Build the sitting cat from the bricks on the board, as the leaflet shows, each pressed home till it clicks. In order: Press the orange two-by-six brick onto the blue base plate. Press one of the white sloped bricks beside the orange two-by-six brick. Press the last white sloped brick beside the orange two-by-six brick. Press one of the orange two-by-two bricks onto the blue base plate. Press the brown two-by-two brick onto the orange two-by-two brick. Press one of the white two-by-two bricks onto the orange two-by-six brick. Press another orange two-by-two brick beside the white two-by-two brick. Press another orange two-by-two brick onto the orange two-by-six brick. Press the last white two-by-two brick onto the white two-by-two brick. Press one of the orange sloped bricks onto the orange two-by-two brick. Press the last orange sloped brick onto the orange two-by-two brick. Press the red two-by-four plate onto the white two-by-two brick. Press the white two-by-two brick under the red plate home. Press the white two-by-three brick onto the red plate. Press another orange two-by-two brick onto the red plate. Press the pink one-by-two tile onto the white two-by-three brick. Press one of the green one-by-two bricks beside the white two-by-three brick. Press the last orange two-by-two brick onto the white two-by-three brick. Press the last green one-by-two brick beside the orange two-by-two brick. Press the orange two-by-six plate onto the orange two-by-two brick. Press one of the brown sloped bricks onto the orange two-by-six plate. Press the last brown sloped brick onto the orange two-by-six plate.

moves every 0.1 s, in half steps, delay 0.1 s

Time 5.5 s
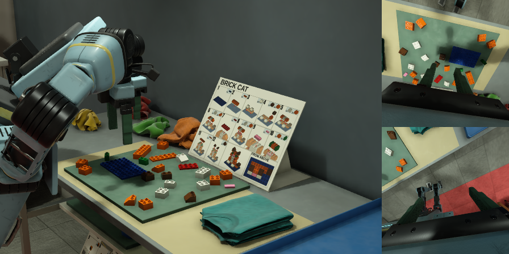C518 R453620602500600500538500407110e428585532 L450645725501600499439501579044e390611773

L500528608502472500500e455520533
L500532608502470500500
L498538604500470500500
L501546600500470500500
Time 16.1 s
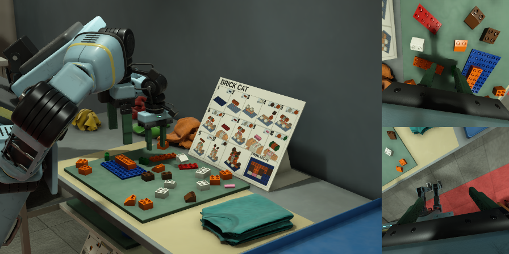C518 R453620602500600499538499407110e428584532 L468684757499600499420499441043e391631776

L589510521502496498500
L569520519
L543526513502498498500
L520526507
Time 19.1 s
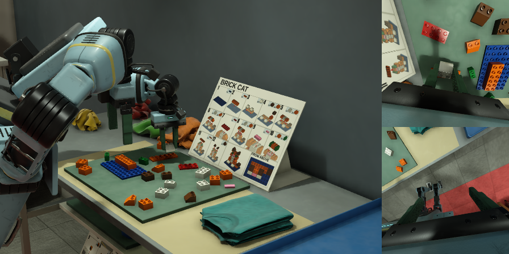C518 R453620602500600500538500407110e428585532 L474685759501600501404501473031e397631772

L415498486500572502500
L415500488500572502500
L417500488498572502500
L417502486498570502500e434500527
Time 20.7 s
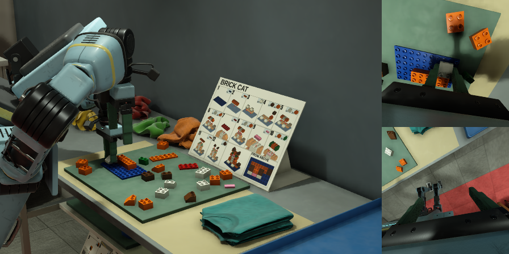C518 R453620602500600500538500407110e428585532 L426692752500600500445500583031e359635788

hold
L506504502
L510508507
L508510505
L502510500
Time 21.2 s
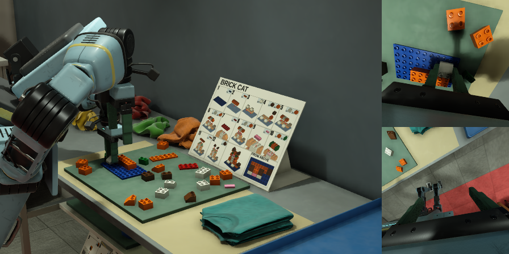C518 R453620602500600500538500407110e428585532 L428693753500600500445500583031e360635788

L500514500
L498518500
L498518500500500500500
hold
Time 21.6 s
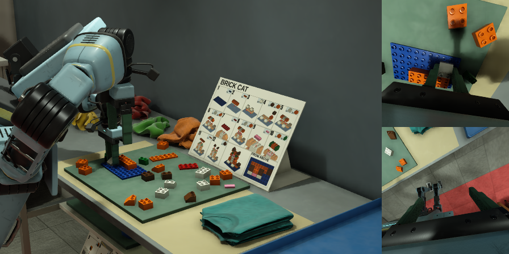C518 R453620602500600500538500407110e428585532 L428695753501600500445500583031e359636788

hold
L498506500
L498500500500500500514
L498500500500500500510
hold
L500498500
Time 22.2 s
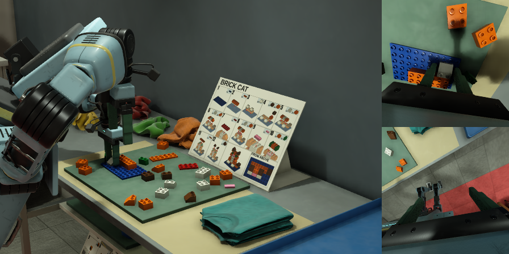C518 R453620602500600500538500407110e428585532 L428695753501600500445500583041e359636788

hold
hold
hold
L502476496500498500500
L511456489500496500503
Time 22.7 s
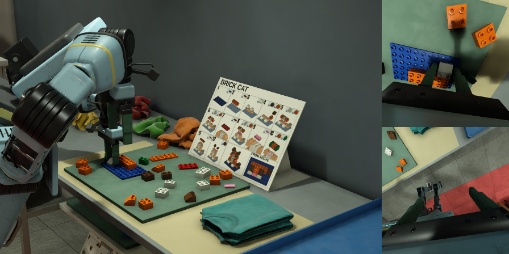C518 R453620602500600500538500407110e428585532 L428694753500600500445500583041e359636788

L537464463500486500500
L563484438500476502500e588484478
L575496429500470502500
L579498430500466500500
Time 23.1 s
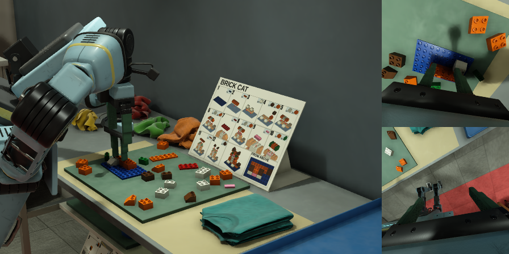C518 R453620602500600499538499407110e427585532 L437688743500600500434500575044e370633786

L577500430500464498500
L579498432500462498500
L579498432500460500500
L577500430500462500500e583492438
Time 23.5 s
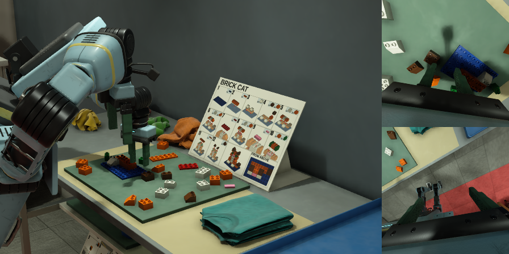C518 R453620602500600499538499407110e428585532 L457687726500600500414500551044e396632773

L577500430500464498500
L575500433500468498500
L565502441500474498500
L552502452500482498500
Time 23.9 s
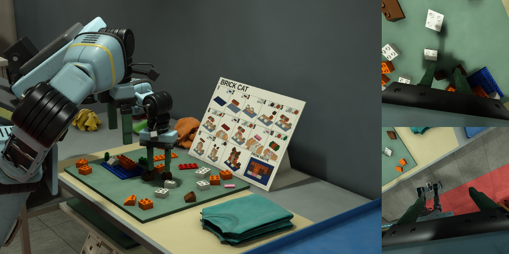C518 R453620602500600499538499407110e428585532 L471688713499600500405499530044e408632761

L534506468500490498500
L517512483500494500500
L506510494
L502504498
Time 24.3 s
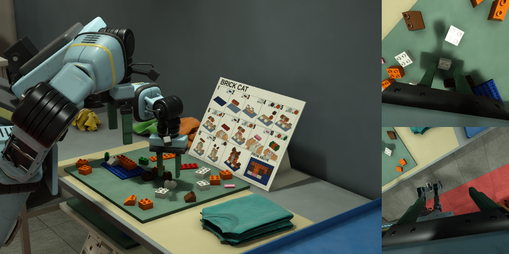C518 R453620602500600499538500407110e428585532 L477689707499600501403499523044e415633752

hold
hold
L502516502500504498500
L504530504
L502530502500504500500
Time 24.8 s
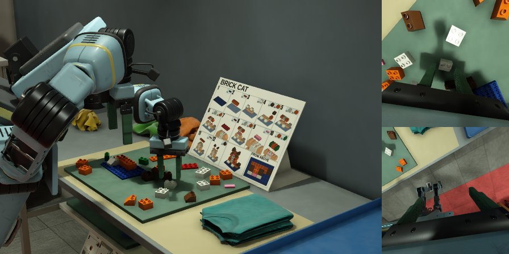C518 R453620602500600500538500407110e428585532 L478693707500600501403500525044e416635752

L502520500
L500514500
L500508500
hold
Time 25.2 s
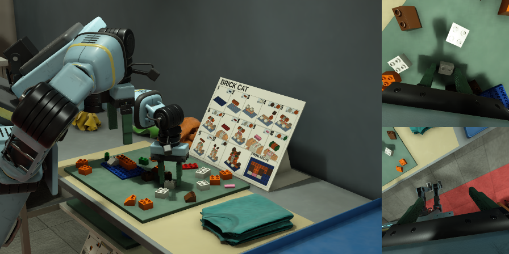C518 R453620602500600500538500407110e428585532 L478696707500600501403500526044e416636752

hold
L500500500500500500460
L500500500500500500460
L500500500500500500463
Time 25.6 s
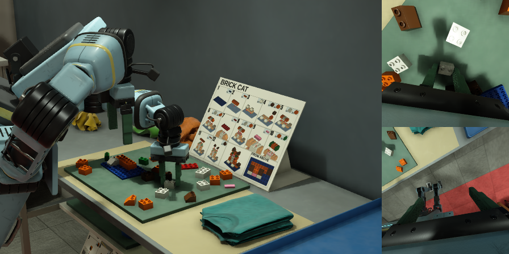C518 R453620602500600500538500407110e428585532 L478696707500600501403500526031e416636752

hold
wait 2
L494478504500482500500
L485458511500462500500
L468452526500440500500
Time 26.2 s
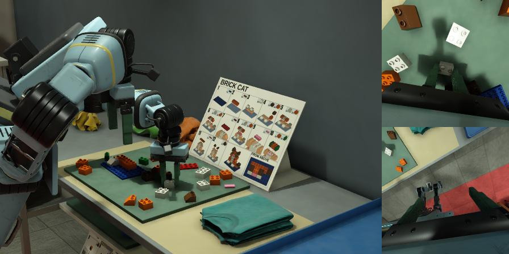C518 R453620602500600500538500407110e428585532 L477693707500600501401500516031e415634754

L451456536500422502500e460468547
L445468542498410502500
L445480542500404500500
L447492542500402500500
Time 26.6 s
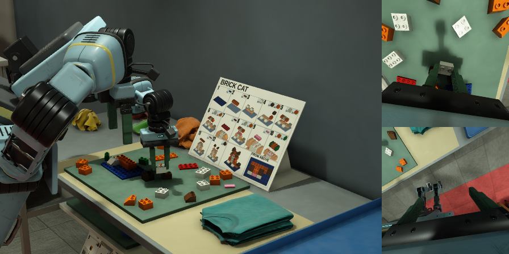C518 R453620602500600500538500407110e428584532 L467685715500600500409500457031e405629765

L449494540500404500500
L447496538500404502500
L447496538500404502500e449492538
L445498542500402502500e443488538
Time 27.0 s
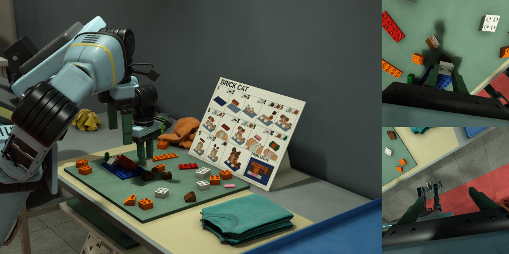C518 R453620602500600500538500407110e428584532 L457684723500600500453500412031e397629772

L439500544500404502500
L436500545500408500500
L436510547500414500500
L449518538500434502500
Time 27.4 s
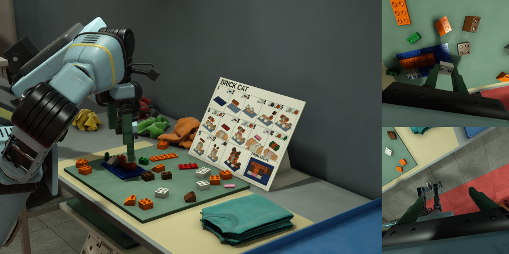C518 R453620602500600500538500407110e428585532 L442684734500600500530500405031e379628782

L466528524500458502500
L485530511502480502500
L496526504500494500500
L500518500
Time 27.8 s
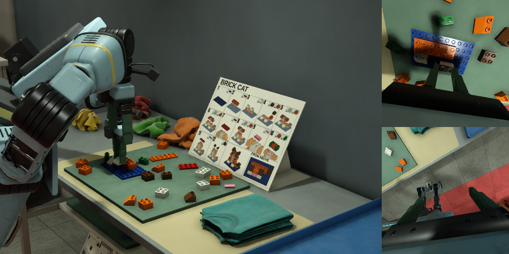C518 R453620602500600500538500407110e428585532 L436689738499600500555500416031e374631784

L498512500500500500500
L500506498
hold
L500500500
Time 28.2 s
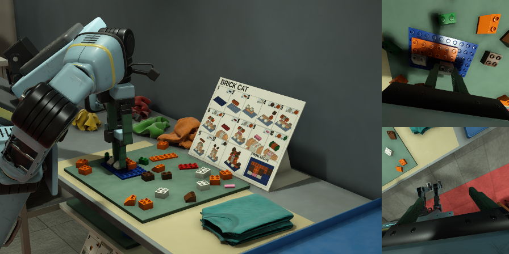C518 R453620602500600500538500407110e428585532 L436692738499600500555500417031e374632784

hold
L500500502
L508506505
L511512509
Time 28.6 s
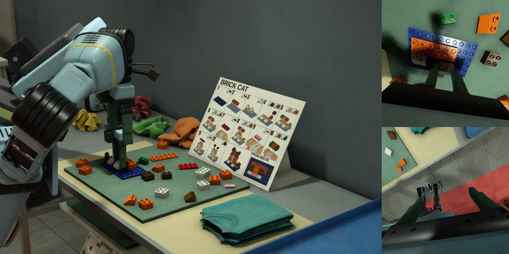C518 R453620602500600500538500407110e428585532 L436692738499600500555500417031e374632784

L508512507
L502510502e500496500
L500512500
L498518500
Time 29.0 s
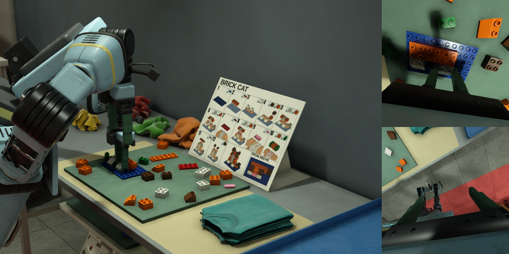C518 R453620602500600500538500407110e428585532 L437694740499600500555500417031e375632784

L498518500
hold
hold
L498506500
L498500500500500500514
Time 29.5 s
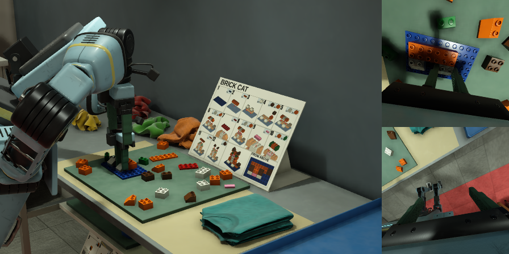C518 R453620602500600500538500407110e428585532 L437695740500600500555500417031e375633784

L498498500500500500510
L500498500
hold
hold
hold
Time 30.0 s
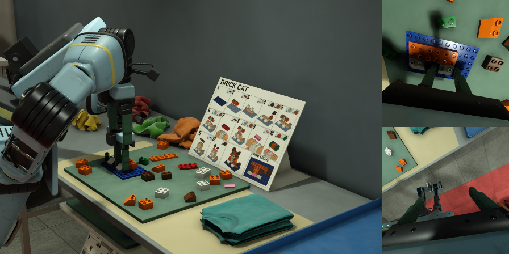C518 R453620602500600500538500407110e428585532 L437694740500600500555500417041e374632784

L500474496500502500500
L505452486500508500503
L516458453500524500500
L524480418500540502500
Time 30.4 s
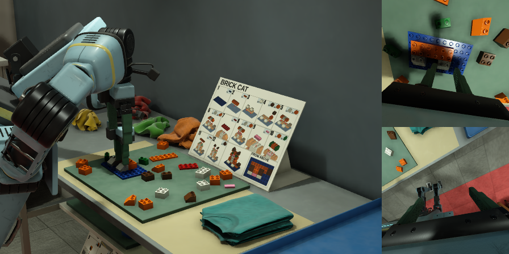C518 R453620602500600499538499407110e428585532 L439687735500600500548500412044e378630783

L531494402500552500500e581490460
L531500404500560500500e580490454
L531500408500564500500e576498451
L531502410498566500500e570500449
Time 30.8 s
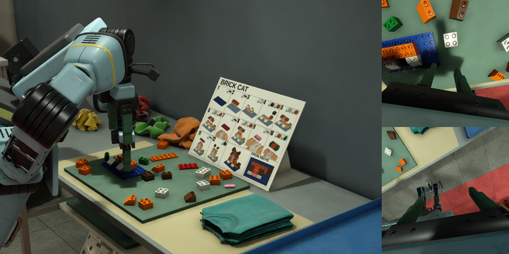C518 R453619602500600500538500407110e428585532 L445686717499600500512500401044e391628776

L529504412498566500500
L531498412500568498500
L529500410500568500500
L529500410500564500500
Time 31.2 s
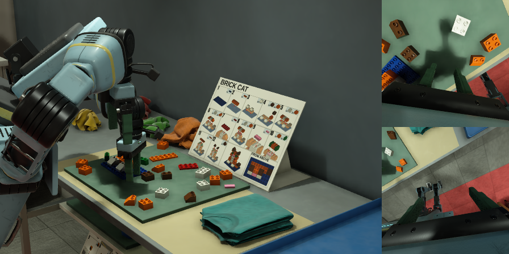C518 R453620602500600499538499407110e428585532 L451687697499600501462500408044e407629763

L529500406498562500500
L531500408498556500500
L528502420500544498500e539500431
L523506438500532498500e528500444
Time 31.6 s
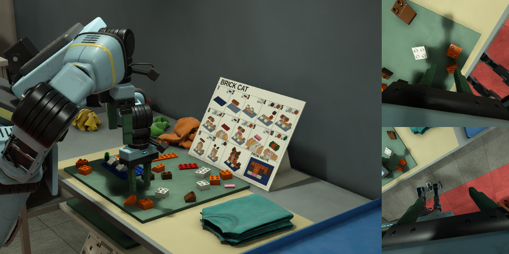C518 R453620602500600499538499407110e428585532 L458687675499600501424500436044e421630743

L515512461498520500500e517506465
L509516481498512500500
L505512492
hold
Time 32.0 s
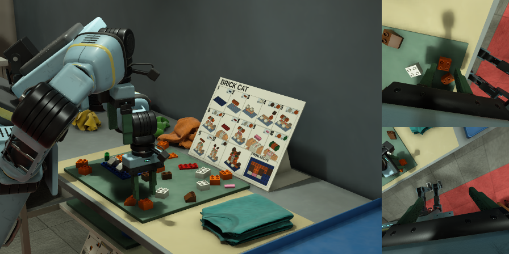C518 R453620602500600499538499407110e428585532 L461689670499600500417500444044e423631737

hold
hold
L502514502
L502528502
L502530502
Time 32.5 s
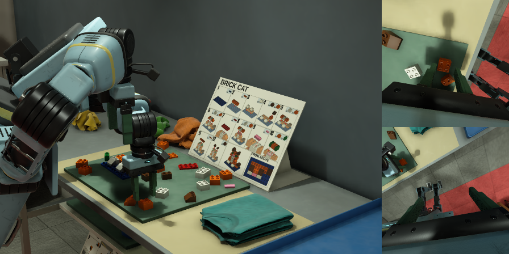C518 R453620602500600500538500407110e428585532 L461692670499600500417500444044e424633737

L500522500
L500514500
L500508500
hold
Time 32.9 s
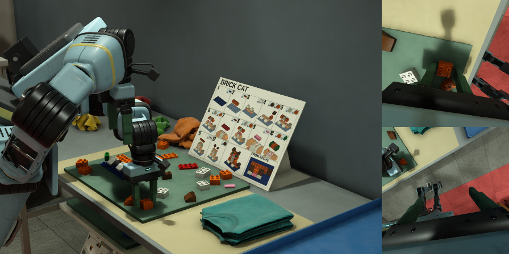C518 R453620602500600500538500407110e428585532 L461696670500600500417500444044e424635737

hold
L500500500500502500460
L500500500500502500460
L500500500500500500466
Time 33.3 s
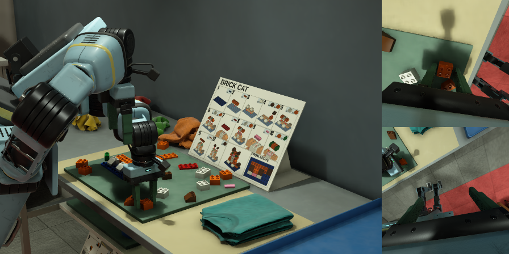C518 R453620602500600500538500407110e428585532 L461696670500600500417500445031e424635737

hold
hold
hold
L500474506
L499452516
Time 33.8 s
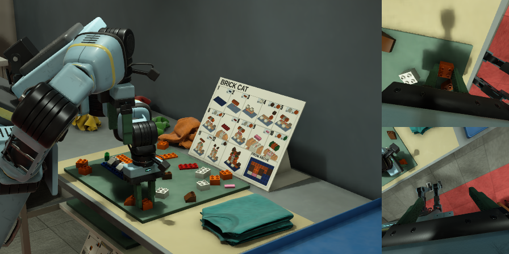C518 R453620602500600500538500407110e428585532 L461694670500600500417500445031e424634738

L492450550
L486462585
L482478605
L480494609
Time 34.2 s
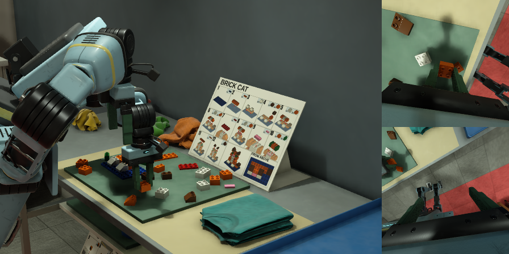C518 R453620602500600500538500407110e428585532 L459686683500600500417500445031e419630747

L482500609e442494574
L482500605
L482500607502500500500
L482502611
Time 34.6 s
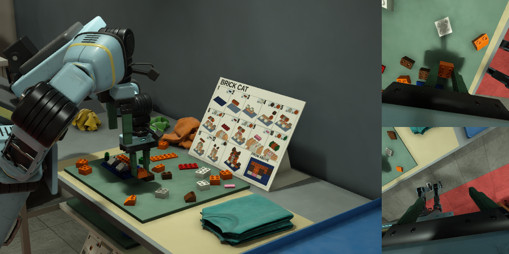C518 R453620602500600500538500407110e428584532 L455686707500600500417500445031e406629764

L480502611
L476502605
L482510581
L490518555
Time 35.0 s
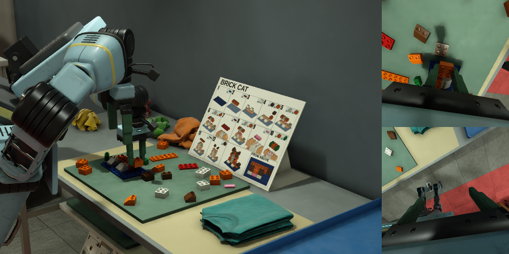C518 R453620602500600500538500407110e428585532 L450687731500600500417500445031e388631778

L496524530
L499522510
L500518500
L500512498e498498502
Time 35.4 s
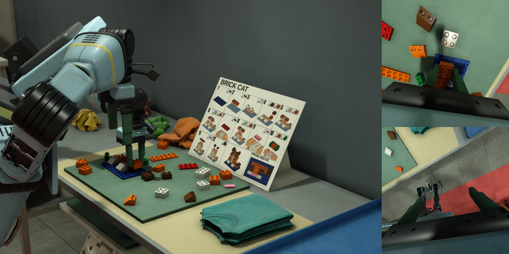C518 R453620602500600500538500407110e428584532 L449691735500600500417500445031e386634779

L500506500
hold
hold
hold
L495504508
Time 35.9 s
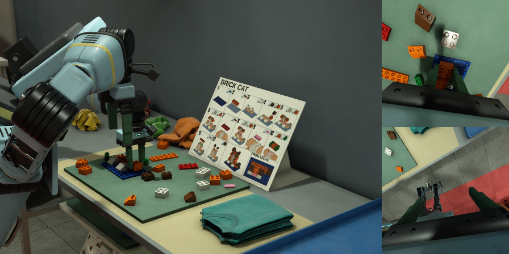C518 R453620602500600500538500407110e428585532 L449692735500600501417500445031e386633779

L493508516
L493510512
L498510504
L500514500
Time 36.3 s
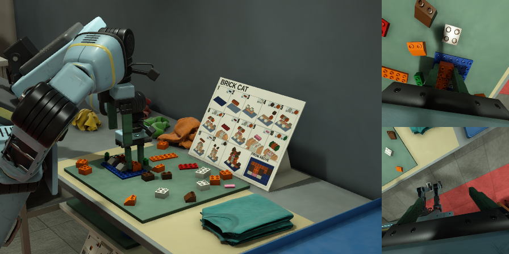C518 R453620602500600500538500407110e428585532 L448694737500600500417500445031e384634780

L502518500
L500518500
hold
hold
L500508500
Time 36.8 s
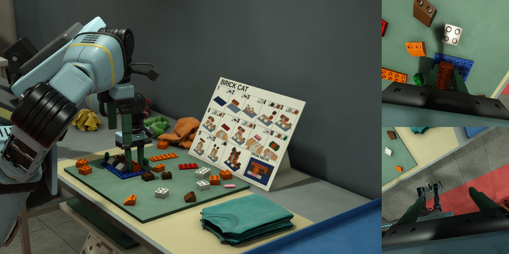C518 R453620602500600500538500407110e428585532 L448695737500600501417500445031e384635780

L500502500500500500514
L500502500500500500510
hold
hold
hold
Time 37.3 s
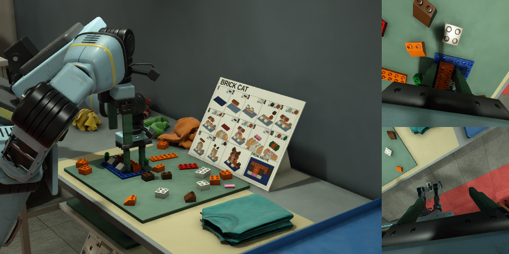C518 R453620602500600500538500407110e428585532 L448695737500600501417500445041e384635780

hold
L502480496
L505462490
L523468466500502500500
L540484443500502500503
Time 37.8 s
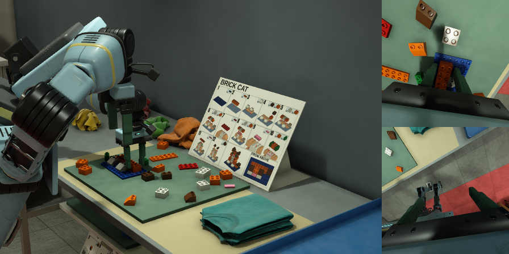C518 R453620602500600500538500407110e428585532 L448691736500600501417500445041e385633780

L540494441
L533500454e544492469
L522504470
L513504483500502500500
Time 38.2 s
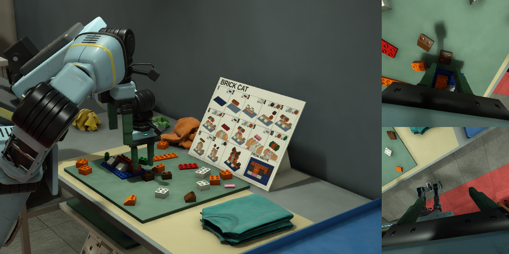C518 R453620602500600500538500407110e428585532 L457689724500600501416500445044e397631772

L507504492
L502502498
hold
hold
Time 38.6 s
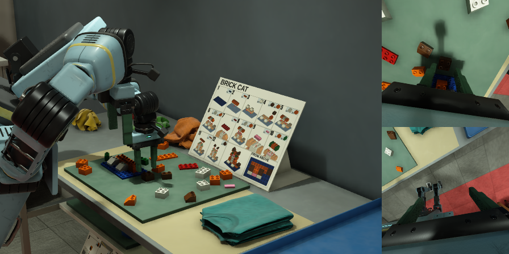C518 R453620602500600500538500407110e428585532 L458690723499600501416500446044e398632771

L502510502
L504520504
L504530504500498500500
L502534502
